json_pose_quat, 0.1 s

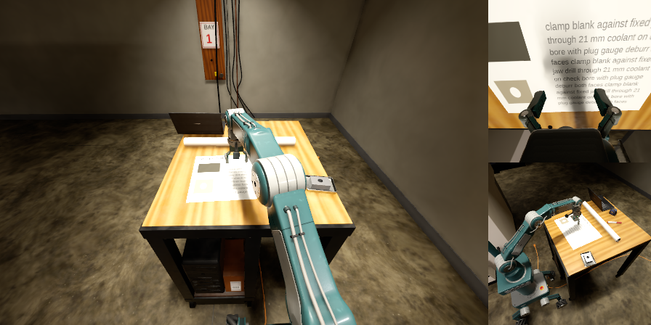R 654 172 76, -1 0 -100, 6 -100 0, 70. Base. Head -1 39. Camera 28 154 579, 78 -2 -63, -2 -100 0
{"arm": {"position": [0.654, 0.172, 0.076], "rotation": [0.001, -0.999, -0.032, 0.005], "gripper": 0.070}, "base": [0.000, 0.000, 0.000], "head": [-0.021, 0.679]}

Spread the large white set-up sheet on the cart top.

{"arm": {"position": [0.657, 0.169, 0.046], "rotation": [0.000, -1.000, -0.027, 0.005]}}
